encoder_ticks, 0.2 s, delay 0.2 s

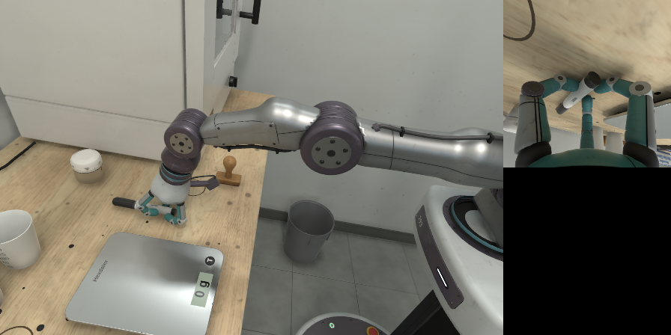R joints 3 83 27 55 -94, 641 -32 2, 27 -2 -96, -1 100 -2, 20, tips 0 -18 110, 14 8 108, -14 8 109. Torso joints 709. Camera 454 388 509, 3 -78 -63, -99 -13 12
2085,2991,2351,2671,979,20,0,-18,110,14,8,108,-14,8,109,709

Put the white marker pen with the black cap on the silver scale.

2086,2965,2376,2670,979,5,0,-14,108,11,6,108,-10,6,107,709
